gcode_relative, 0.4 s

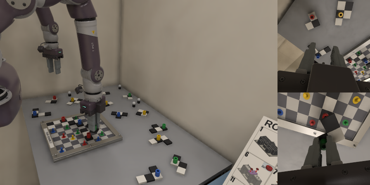R 377 -98 94, 0 0 -100, 88 48 0, 15. L 333 349 202, 0 0 -100, 57 -82 0, 36. Base. Camera 132 -739 533, 53 75 -39, 83 -55 7

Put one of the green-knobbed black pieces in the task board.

T1 G91 G1 X19.1 Y14.6 Z-0.9 A0.0 B-0.2 C-15.9 S0.2
